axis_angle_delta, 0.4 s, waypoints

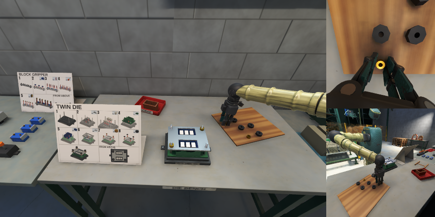R 804 -415 27, 0 0 -100, -100 5 0, 26. Base. Camera 137 -2 660, 79 -1 -62, -1 -100 0

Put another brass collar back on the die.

position: -0.1 0.0 0.0; gripper: 1.1
base: 0.0 0.0 0.0
